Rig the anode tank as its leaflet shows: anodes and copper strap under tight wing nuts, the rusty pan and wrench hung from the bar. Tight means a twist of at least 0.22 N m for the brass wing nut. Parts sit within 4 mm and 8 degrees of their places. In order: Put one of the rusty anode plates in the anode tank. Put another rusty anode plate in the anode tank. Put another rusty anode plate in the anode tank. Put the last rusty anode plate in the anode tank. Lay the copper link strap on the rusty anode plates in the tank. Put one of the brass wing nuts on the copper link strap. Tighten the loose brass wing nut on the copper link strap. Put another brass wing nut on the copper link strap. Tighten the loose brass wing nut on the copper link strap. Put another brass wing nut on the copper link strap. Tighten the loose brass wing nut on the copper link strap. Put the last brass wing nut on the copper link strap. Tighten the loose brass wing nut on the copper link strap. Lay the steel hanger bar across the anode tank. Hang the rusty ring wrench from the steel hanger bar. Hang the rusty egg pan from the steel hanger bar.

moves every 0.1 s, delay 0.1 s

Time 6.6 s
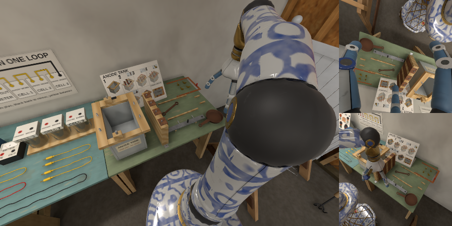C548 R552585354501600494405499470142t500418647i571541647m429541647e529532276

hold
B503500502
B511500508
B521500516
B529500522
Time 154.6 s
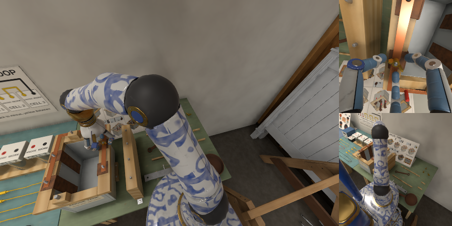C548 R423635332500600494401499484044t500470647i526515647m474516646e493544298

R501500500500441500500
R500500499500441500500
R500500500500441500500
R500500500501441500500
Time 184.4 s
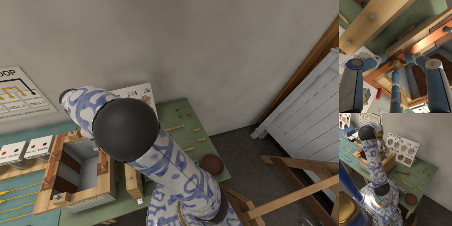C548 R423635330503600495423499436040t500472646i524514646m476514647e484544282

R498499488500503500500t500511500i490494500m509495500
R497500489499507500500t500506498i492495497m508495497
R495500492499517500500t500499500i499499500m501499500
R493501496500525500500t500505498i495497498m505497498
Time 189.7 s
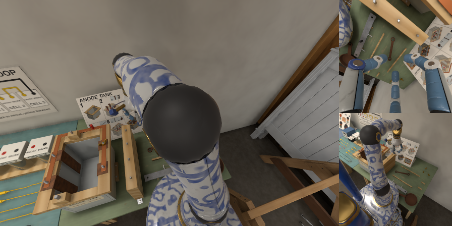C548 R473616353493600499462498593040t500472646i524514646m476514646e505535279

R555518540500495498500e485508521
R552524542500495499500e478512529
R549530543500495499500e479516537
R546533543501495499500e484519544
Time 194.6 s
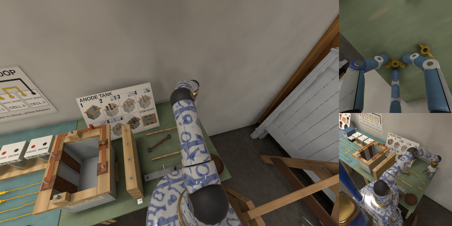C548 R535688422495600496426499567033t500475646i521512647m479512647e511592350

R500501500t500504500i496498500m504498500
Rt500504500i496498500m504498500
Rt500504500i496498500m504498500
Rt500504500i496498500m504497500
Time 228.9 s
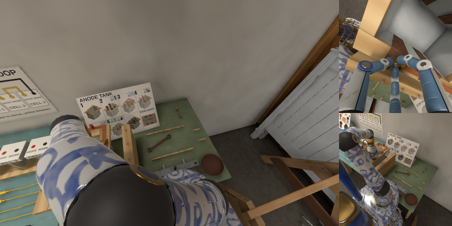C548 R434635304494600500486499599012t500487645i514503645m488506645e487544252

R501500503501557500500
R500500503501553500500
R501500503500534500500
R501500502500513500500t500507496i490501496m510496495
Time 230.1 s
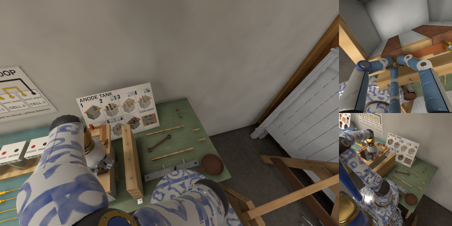C548 R434635303495600504546499589016t500484646i515504645m485505645e484548247

R501500501500441500500t500495500i505504500m495504500
R501500501500439500500t500487500i510508501m490507501
R501500500500440500500t500484500i509508501m491507501e512490519
R501499500500440500500t500486500i507507501m494505501
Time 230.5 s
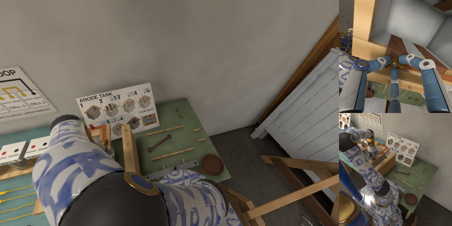C548 R434636305494600499464499593032t500474646i521509646m479511645e489542256

R501499500500440500500t500495501m497503501
R500499501500440500500t500502501
R500500500500440500500e506495512
R500500500500440500500t500503500
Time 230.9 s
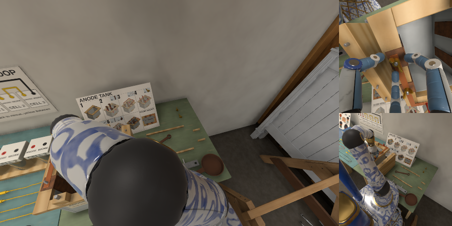C548 R432635306497600494405499531045t500468647i526514646m474515647e493539263

R500500499500441500500
R500499500500441500500t500501500
R500500500500440500500e504499508
R500500500500440500500
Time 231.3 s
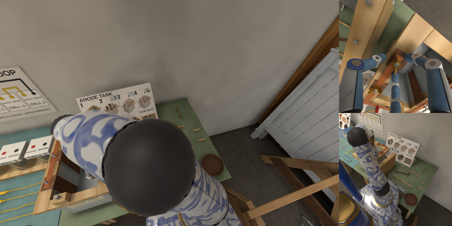C548 R431635305502600494416499446044t500470647i526515646m474515647e495538267

R500500500500441500500
R500500501500441500500
R500500500500440500500e502498505
R500499499500440500500
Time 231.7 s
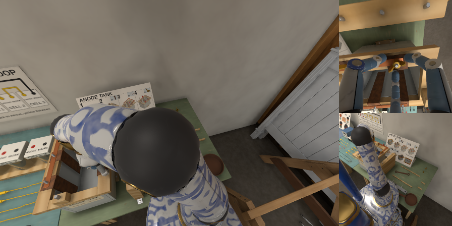C548 R431635303506600498488499401044t500470647i526515646m474515647e497537271

R498499499500440501500
R492499499500443501500
R487499496500462502500
Rm509500499
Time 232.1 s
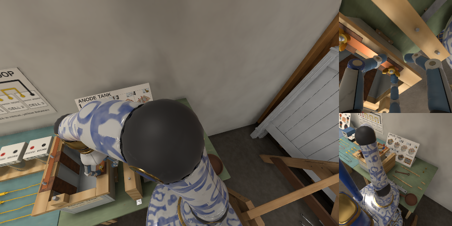C548 R433636303507600502556498417048t500472646i526515646m466515648e496537272

R499500499500496501500m503500499
Rm501500500
hold
R500500499500503500500t500503500i498499500m502498500
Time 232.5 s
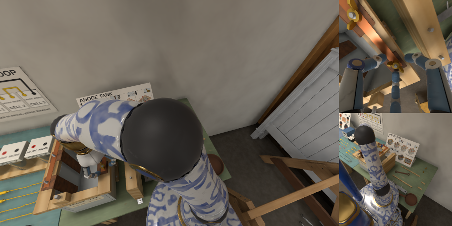C548 R432635302505600503568499426044t500470647i526515646m474515646e498537273

R501500500500521500500t500509500i493496500m507495500
R500500500500538500500t500512500i490495500m510494500e497501493
R500500500500538500500t500512500i490495500m511494500
R500500500500532500500t500505500i494497500m505497500
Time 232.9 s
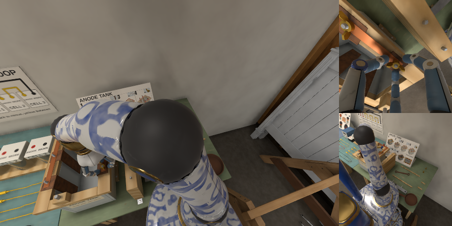C548 R431635302505600501538499407027t500480647i519511647m481511647e497537271

R501500501500538500500t500499500i496497500m505497500
R501500500500548500500t500502499i499499499m502499499
R500500499500553500500t500506497i494497497m507496496
R500500499500554500500t500511496i489496495m511493494e495503491
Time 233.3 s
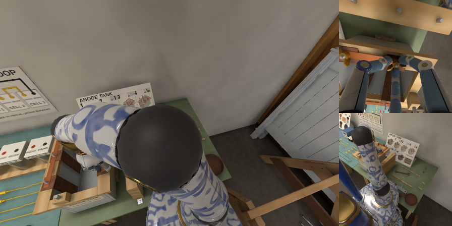C548 R431635303505600498477499403018t500483646i516506646m486509647e497537270

R499500500500555500500t500509496i487496494m512492493
R499499500500555500500
R499499501499555500500
R499499501500555500500e494502490
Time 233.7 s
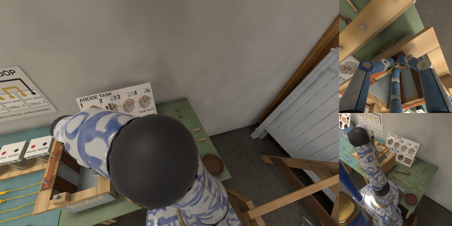C548 R431635305502600495414499449012t500488645i515504645m488507646e495538267

R499499501500555500500i488499495
R499499501500554501500t500507497
R499499501500554501500e494505487
R498499501500555500500
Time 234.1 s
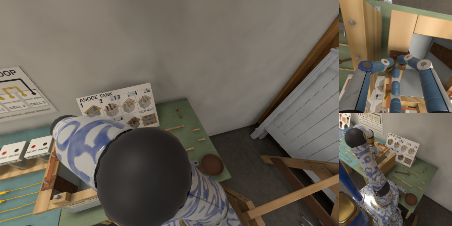C548 R433636305497600494404499526012t500488645i515503645m488507645e493539262

R498499502500555500500
R499499503500555501500e491507485
R499499503501555500500i488501496m510495495
R499500502501555500500
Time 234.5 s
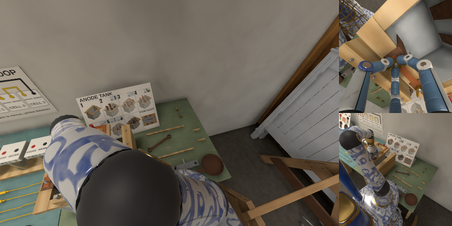C548 R434636305494600498453499588012t500487646i515503645m488506645e489542255

R500500503500555500500
R500499503500555501500e487513480
R500500503501555500500
R501500503501551500500
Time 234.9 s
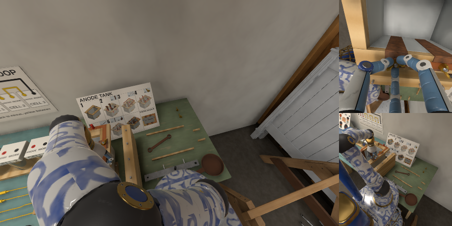C548 R434635303494600502521500598012t500487646i514503645m487506646e486546249

R501499503500532500500
R501500503500512500500t500509496i490502496m511494494
R501500503
Ri490503496m510492493
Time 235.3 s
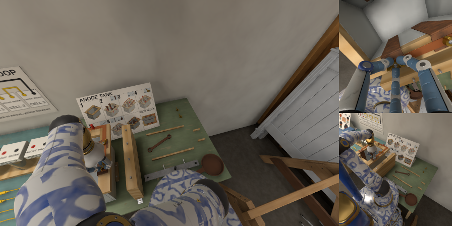C548 R434635303496600504565499576012t500487646i513503645m487508646e482550244

Rt500507496i494500497m508493495
Rt500502499i498501499m503498499
R501499502500497500500t500499500i501500500m500500501
R501499502500490500500t500499500i501501500m499501500
R501500502500481500500t500498500i502502500m499502500
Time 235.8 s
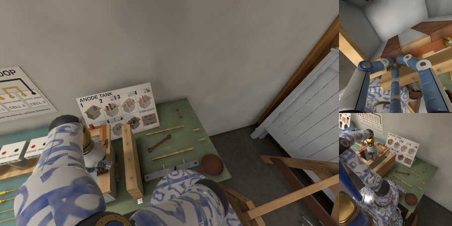C548 R434635303496600504560499580015t500485646i514502645m486508647e482549245

R501500502500464500500t500498499m498502499e508490511
R501500501500449500500t500495500i505504501m495503500
R501500500500442500500t500488500i509508501m490505500
R501500500500440500500t500485500i509509501m490505500e514487521
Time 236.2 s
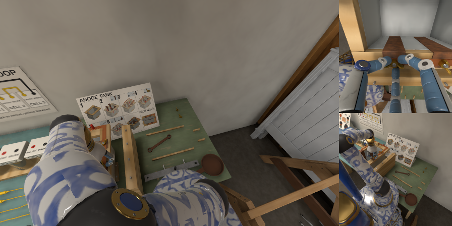C548 R434636305494600501498499600026t500479646i519507646m481511646e487544252

R501500500500439500500t500486500i507508501m493504500
R500500500500440500500t500494500
R500499500500440500500t500501500e510493516
R500499500500440500500t500504500
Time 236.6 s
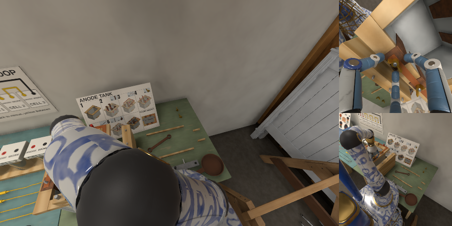C548 R433636306496600496421499561046t500467646i526514647m474515647e491540260

R500500499500440500500
R499500500500440500500m502503500e506496512
R498500500500439500500m504506501
R497500499500439500500m503509501
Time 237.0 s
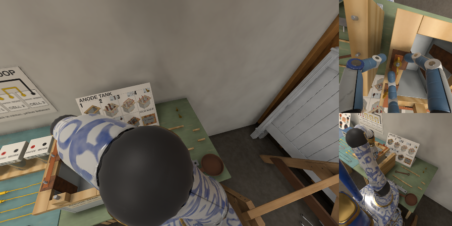C548 R431635306501600495403499478043t500470646i526514647m473511646e494538265

R500500500500440500500m502506501
R501500500500440500500e503498507
R500500499500440500500m500501500
R500500499500440500500
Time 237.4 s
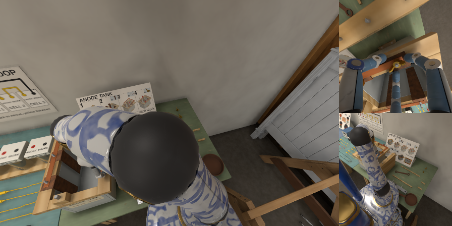C548 R430636304505600497456499410044t500470646i526515647m475517647e496537269

R501499501500440500500
R500499500500440499500
R500500500500440499500e501500504
R500500500500444500500
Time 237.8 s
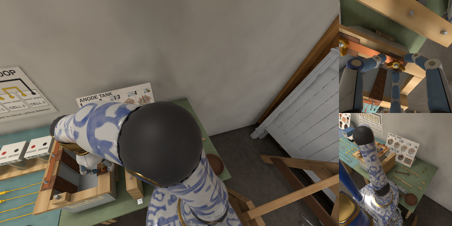C548 R431636302506600502542499409044t500470646i526515647m474515647e497537272

R500500500500465500500
R500500500500487500500
hold
Rt500500501
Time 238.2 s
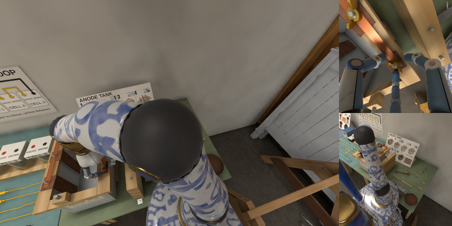C548 R432636302505600504568499427044t500470646i526515647m474515647e498537273

Rt500502501i497499500m502498500
R500499500500502500500t500507500i493496500m507495500
R501500500500504500500t500512500i489494500m510494500
R501500500500512500500t500513500i489494500m511494500
R500500500500523500500t500502499i497498498m503498498
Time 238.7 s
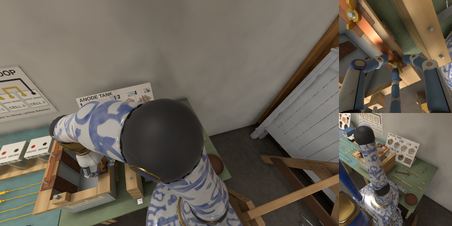C548 R432635302505600504564500424027t500478647i518511647m481511647e498537273

R501501500500539500500t500504497i496498497m505497497
R502501500499552500500t500507495i494496495m507496495e497501493
R501500500499558500500i493496496m508496496
R500500500500559500500t500509497i492496497m509494496
